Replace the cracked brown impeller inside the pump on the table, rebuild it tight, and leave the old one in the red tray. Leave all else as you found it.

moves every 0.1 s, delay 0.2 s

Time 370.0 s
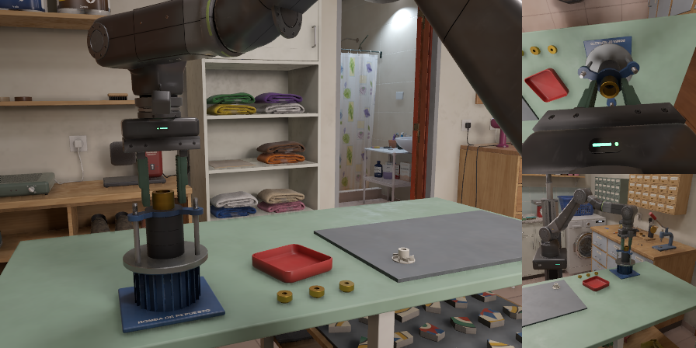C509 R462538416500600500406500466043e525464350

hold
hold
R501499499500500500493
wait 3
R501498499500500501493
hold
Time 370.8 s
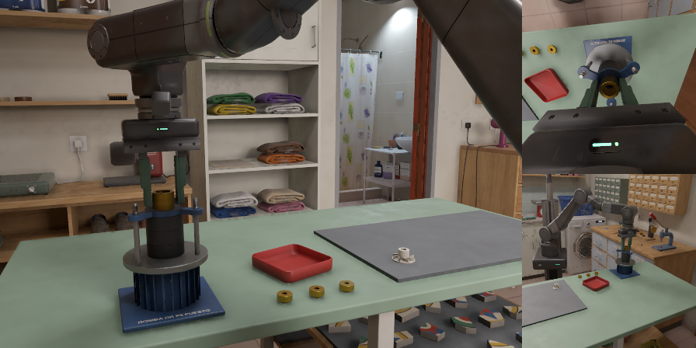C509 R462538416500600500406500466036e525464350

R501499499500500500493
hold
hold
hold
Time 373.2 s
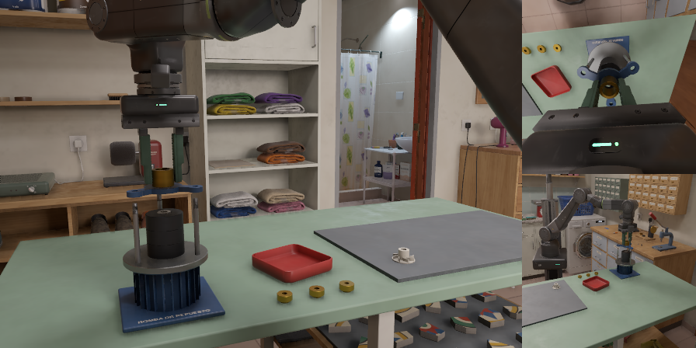C509 R462529417500600500406500466034e526463349

R501493499
R501496499
hold
hold
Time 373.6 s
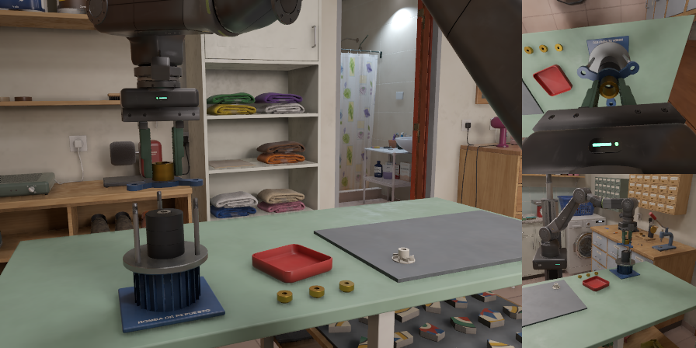C509 R462526417500600500406500466034e527463349

R507498501
R515498504
R524497507
R532497509
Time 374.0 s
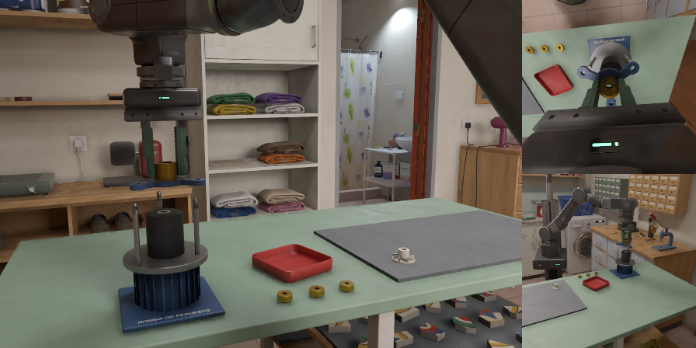C509 R465527418500600500406500466034e528462350

R540497513
R545498516
R547499516
R547500515
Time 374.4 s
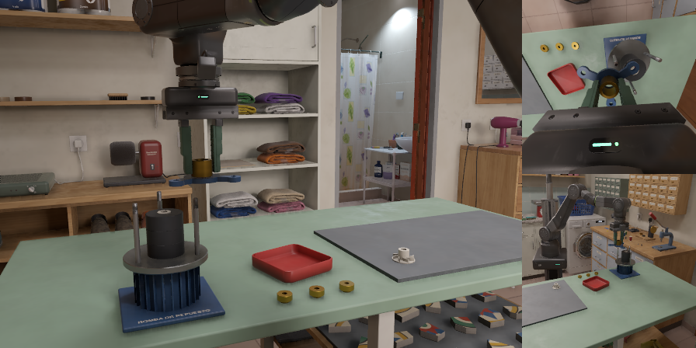C509 R482527424500600500406499466034e538456351

R547501515
R547501515
R547501515
R546503515
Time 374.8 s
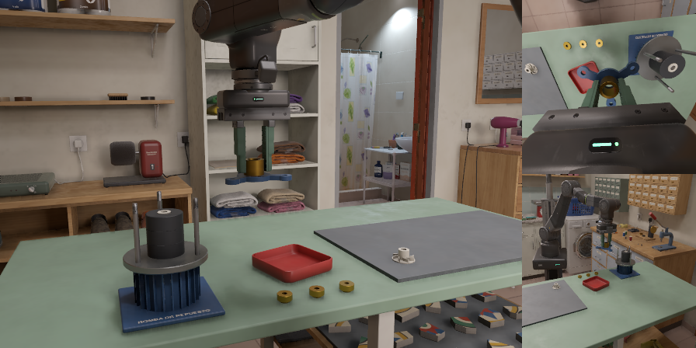C509 R502528432500600500406499466034e548451352

R547504515
R548505515
R548505515
R547505515
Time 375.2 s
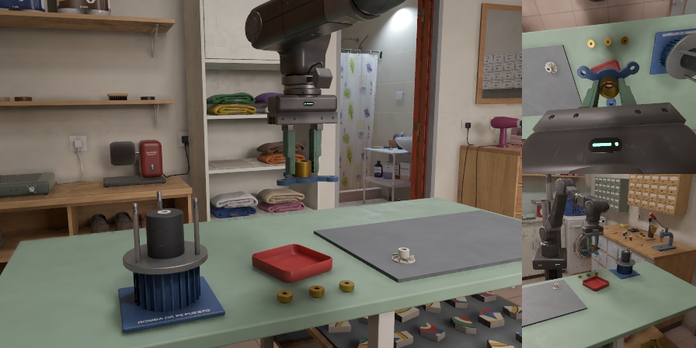C509 R523530439499600500406499466034e557449355

R547506515
R547506515
R547506515
R546507515
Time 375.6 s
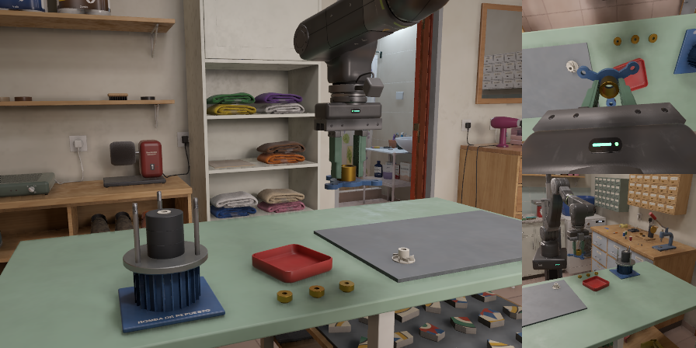C509 R544534446500600500406499466034e564450359

R545507514
R545505513
R546503514
R546504516
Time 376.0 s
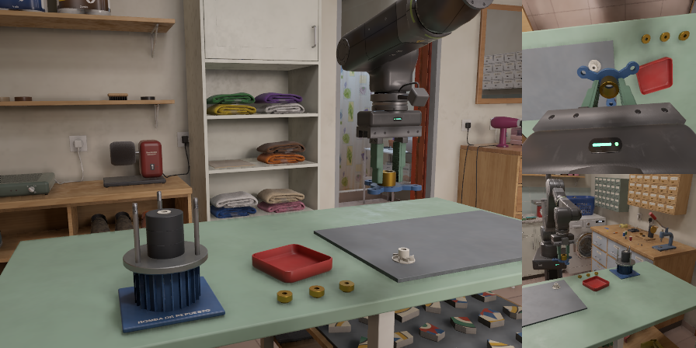C509 R564537453500600500406499466034e572452365

R546505516
R546505515
R547505515
R547506514
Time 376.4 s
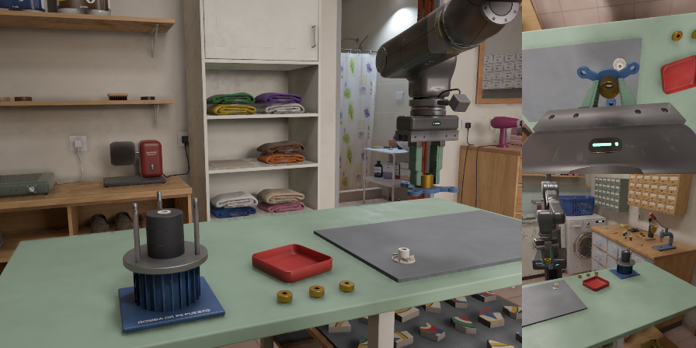C509 R585540461500600499406499466034e580456372

R544511513
R539517512
R533527510
R527535507
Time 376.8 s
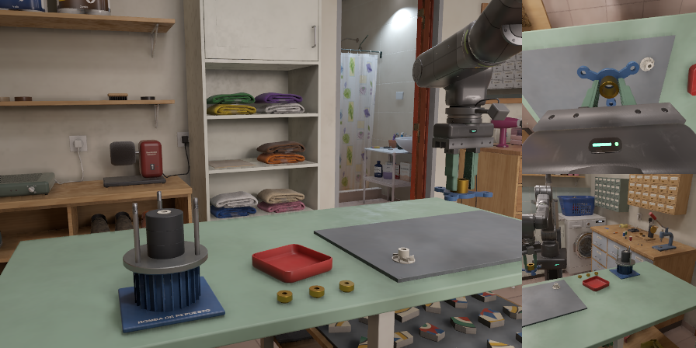C509 R602545467499600499406499466034e586460378

R518539504
R510538501
R503532500
R499524499
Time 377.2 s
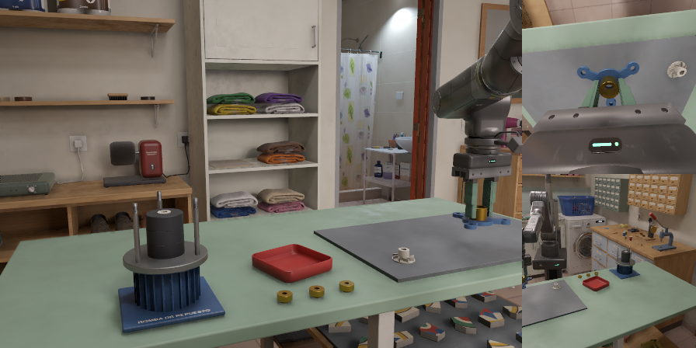C509 R613561470500600499406499466034e592468385

R499517498
R500510499
hold
R500499499
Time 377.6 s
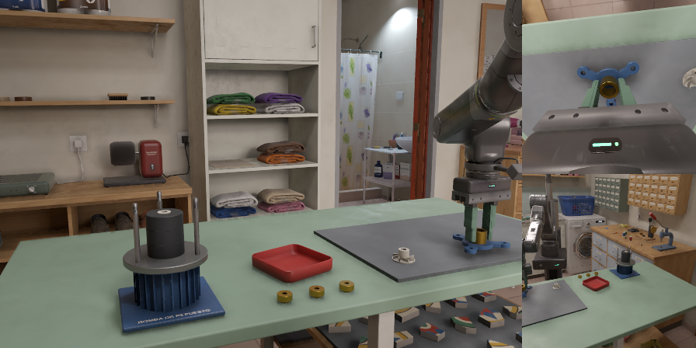C509 R613572470500600500406500466034e593473389

hold
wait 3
R498498499
hold
hold
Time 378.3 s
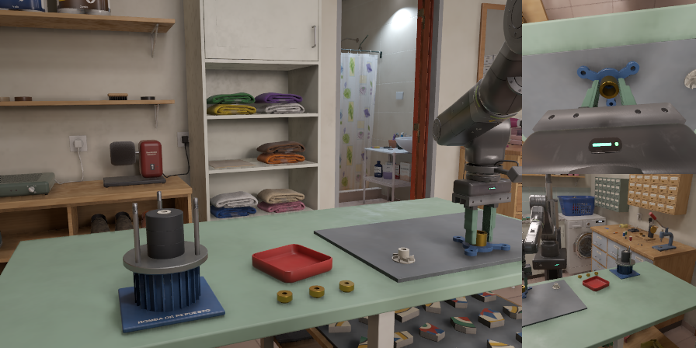C509 R613573470500600500406500466034e593473389

hold
R500499499
R499501499
R499502499
R499502499
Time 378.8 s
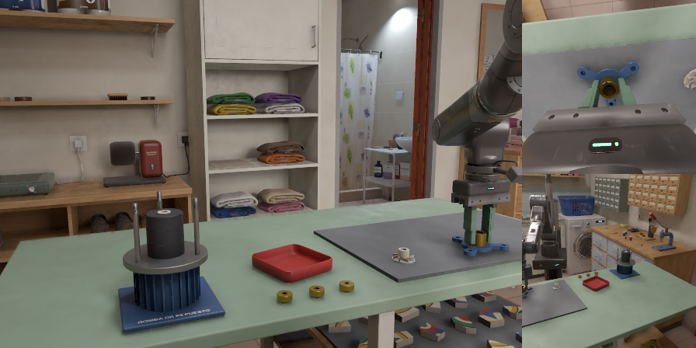C509 R613573470500600500406500466034e593473389

R500502499
R500501500
R500498499
hold
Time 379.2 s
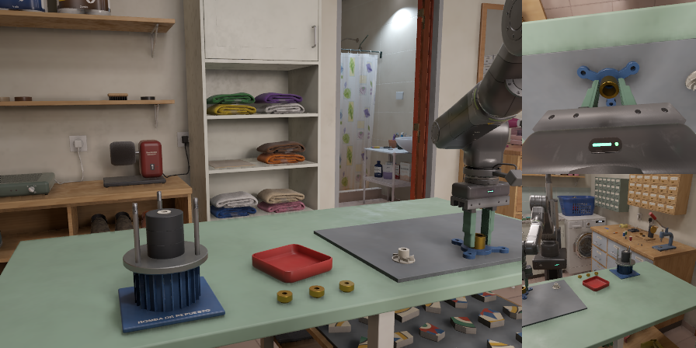C509 R613574470500600500406500466034e592474390

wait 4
R500498499500500500514
R500499500501500500513
hold
R499499499500500500500
hold
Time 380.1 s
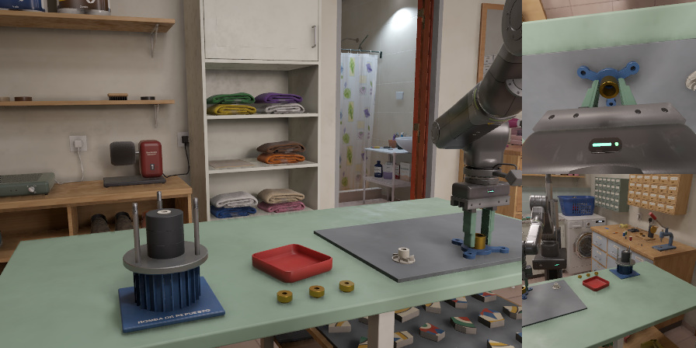C509 R613574470500600500406500466040e592473390

R500496499
R500488500
R500478500
R499469499
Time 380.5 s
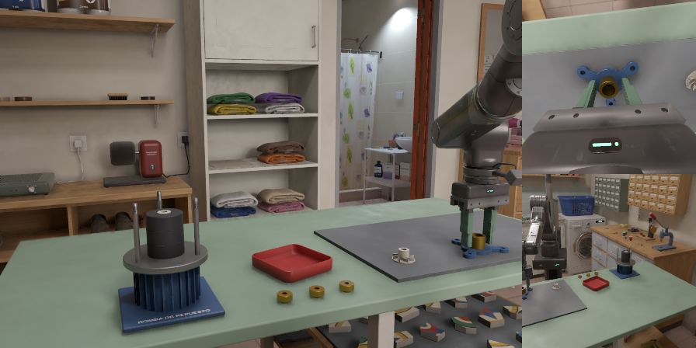C509 R613573470500600500406500466047e592473389

R495460497
R489454495
R478458492
R466470488500500500503
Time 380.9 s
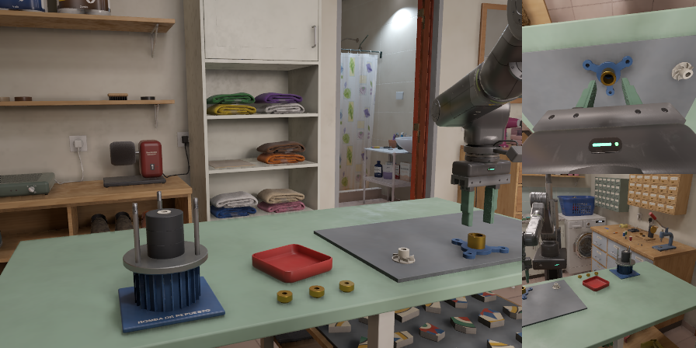C509 R611558470500600500406500466047e591466384

R457481485
R454487485500500500506
R453489485
R454490484500500500508
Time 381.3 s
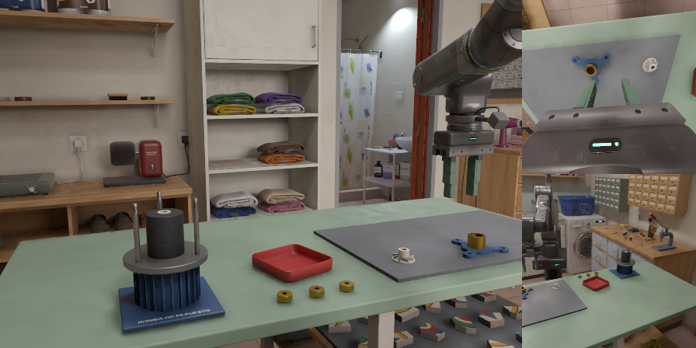C509 R595546465500600500406500466047e583458376

R454490483
R454490482
R454489483
R454489483500500501505
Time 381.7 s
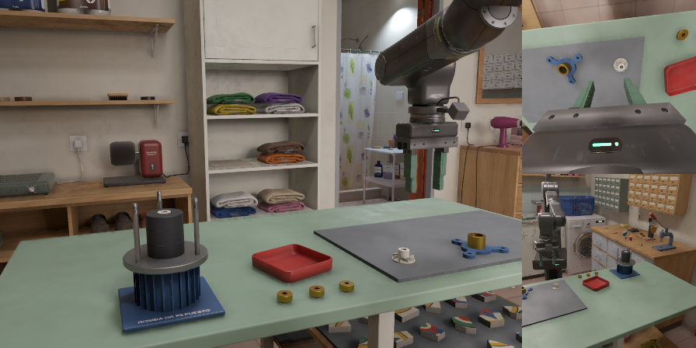C509 R577542459500600501406501466055e576454370

R454488483
R454488482
R455488482
R455489483500500500505
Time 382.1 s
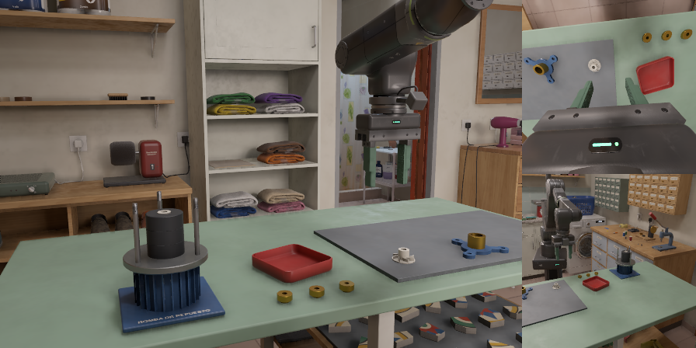C509 R554537450500600501406500466060e567450361

R454489484
R453489483
R454489482
R455489483500499501504
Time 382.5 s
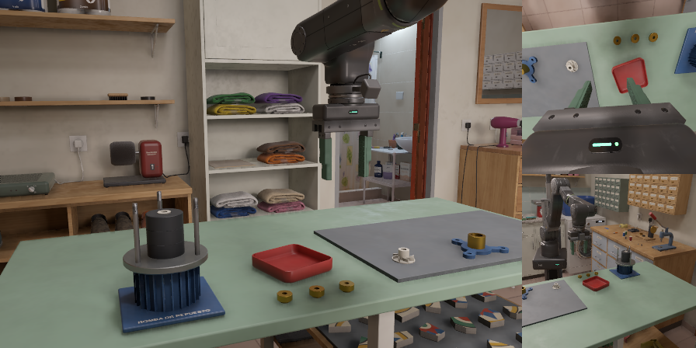C509 R535533444500600501406501466065e561449357

R455490483
R453491483
R452493483
R453494483
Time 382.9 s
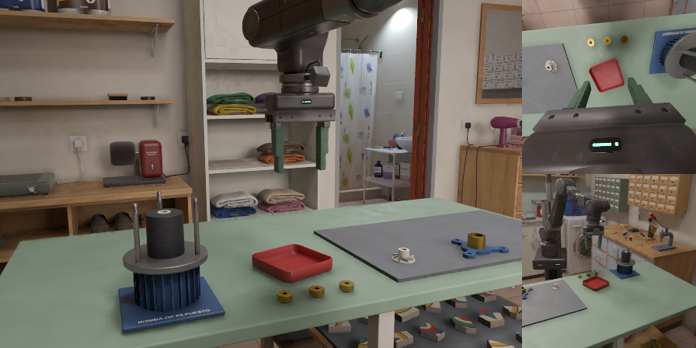C509 R512528435500600501406500465069e551451353

R454494482
R454495482
R454497482
R454500481
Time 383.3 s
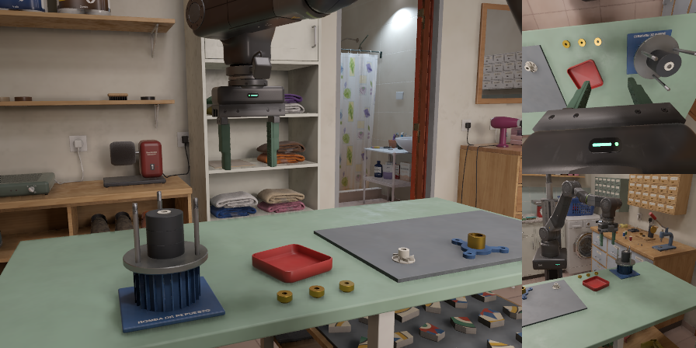C509 R490525428500600501406500465069e541454351

R455501482
R458502483
R468508487
R482516492
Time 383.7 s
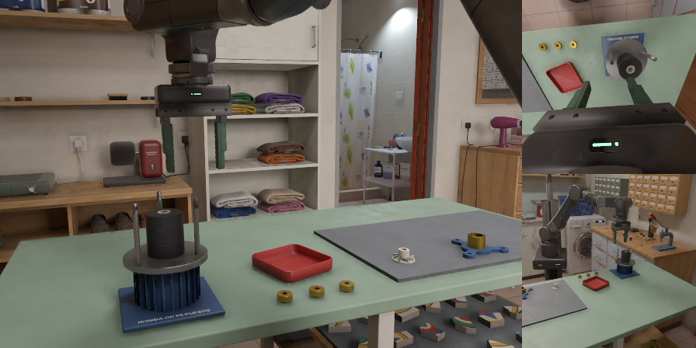C509 R469526420500600501406500465069e529461350

R493518497
R499514498
R500507499
hold
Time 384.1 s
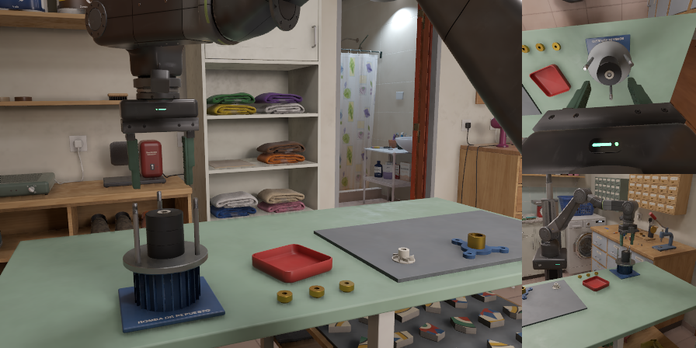C509 R462533417500600501406500465069e526464350

hold
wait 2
R502499499
R503499499
hold
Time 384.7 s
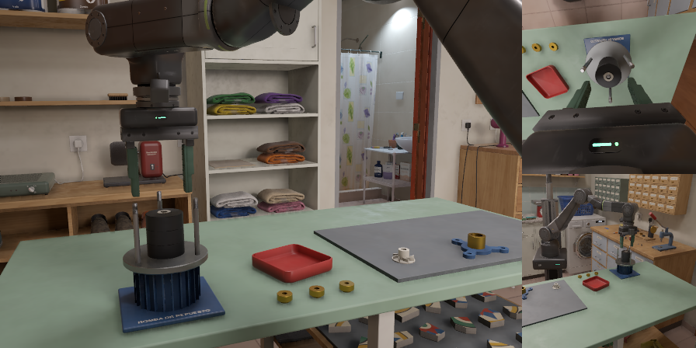C509 R462534417500600501406500465069e526464350

hold
R501500499500500500503
R501506499
R502512498
R502516498
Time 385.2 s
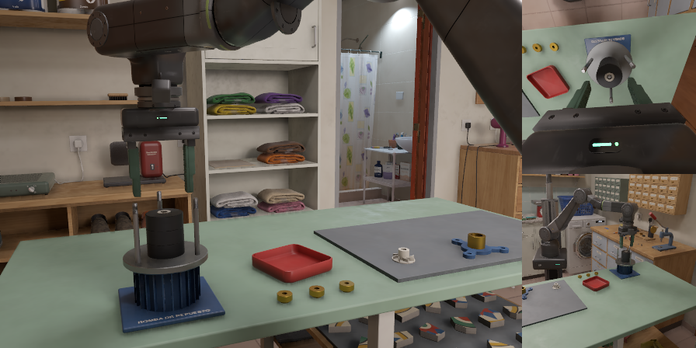C509 R462534417500600501406500465069e526464350

R501517498500501500494
R501517498
R501515498
R501508498500500500504
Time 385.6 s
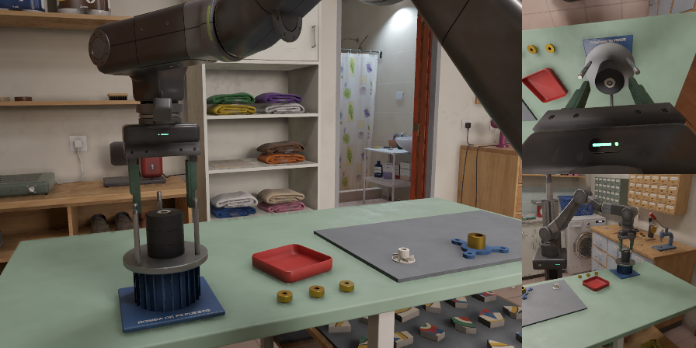C509 R462541417500600500406500466072e525465350

hold
hold
hold
hold
R501499500500500500497
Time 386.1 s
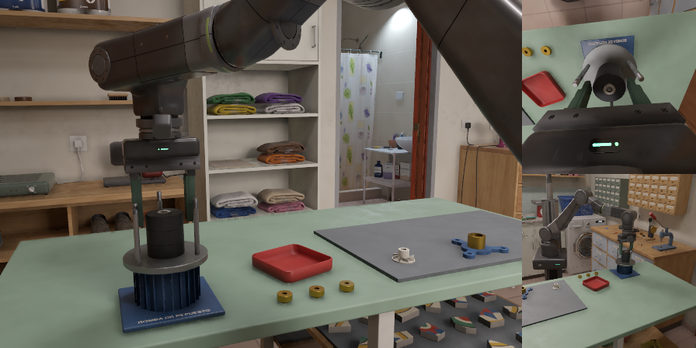C509 R462545416500600500406500466066e524465351

R500499501500500500495
R500500500500500500495
R501499499500500500495
R501499499500500500495
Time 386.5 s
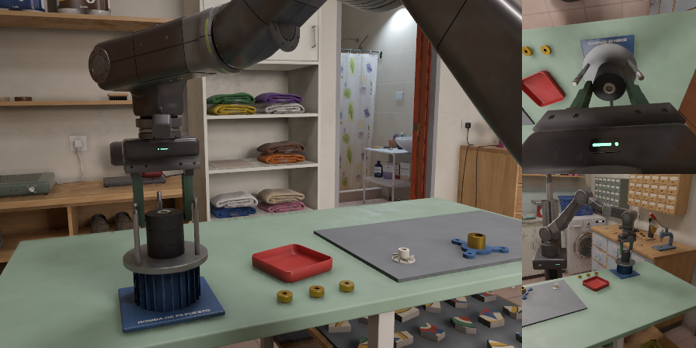C509 R462545417500600500406500466058e524466351

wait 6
R501498499
R501495499
R501493498
R501493499
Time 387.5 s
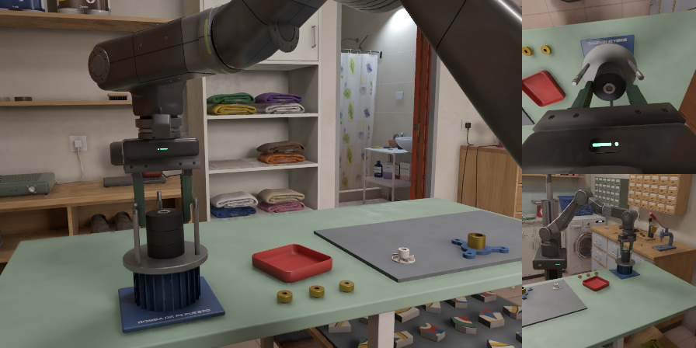C509 R462545417500600500406500466057e524466351

R501493499
R501493499
R501494499
R501494499
